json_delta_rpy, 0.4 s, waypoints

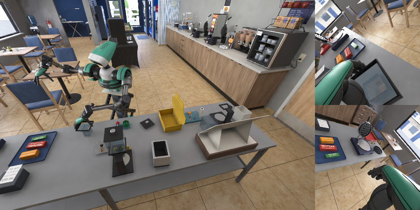R 427 -425 374, 1 0 -100, 91 -42 0, 96, tips 15 -12 123, 21 106 124, 4 106 125, -13 107 122, -28 104 102. L 600 57 109, 0 0 -100, -28 96 0, 96, tips 17 16 121, 21 -110 121, 4 -109 124, -13 -108 121, -28 -103 103. Base. Camera 1183 904 963, -75 -23 -61, -29 96 -1

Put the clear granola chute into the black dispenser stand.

{"right": {"position": {"x": 0.1, "y": -0.1, "z": 0.0}, "thumb": {"thumb_x": 0.0, "thumb_y": 0.1, "thumb_z": 0.0}}, "left": {"position": {"x": -3.2, "y": 29.4, "z": 50.6}, "rotation": {"roll": -0.7, "pitch": -0.2, "yaw": 4.3}, "grip": 0.99, "thumb": {"thumb_x": -3.0, "thumb_y": -9.9, "thumb_z": 2.0}, "index": {"index_x": 0.0, "index_y": 8.8, "index_z": 3.0}, "middle": {"middle_x": 0.1, "middle_y": 7.9, "middle_z": 1.3}, "ring": {"ring_x": 0.2, "ring_y": 3.9, "ring_z": 1.1}, "little": {"little_x": 0.1, "little_y": -0.4, "little_z": 0.7}}, "base": {"forward": 0.0, "left": -0.2, "turn_left": 0.0}}
